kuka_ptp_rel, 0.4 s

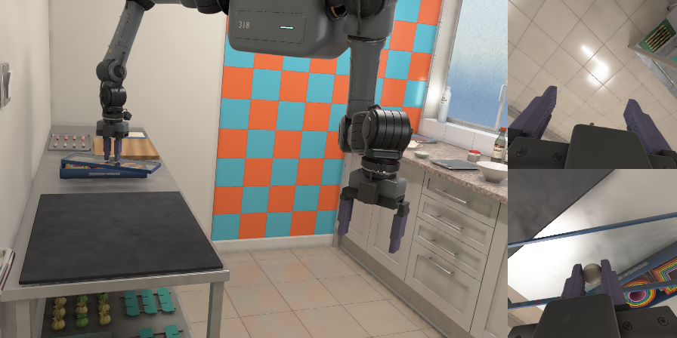R joints 57 98 -124 104 -24 -8 57, 126 -572 110, 0 0 -100, 52 -85 0, 24. L joints -16 -4 29 123 14 -107 -43, 274 421 190, 0 0 -100, 0 -100 0, 94. Torso joints 667. Base. Camera 1080 726 524, -78 -57 -26, -61 79 9

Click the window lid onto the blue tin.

R: PTP_REL {A1 -4.11, A2 0.94, A3 -1.16, A4 -9.08, A5 5.81, A6 9.35, A7 -16.63}
R: GRIP(0.3)
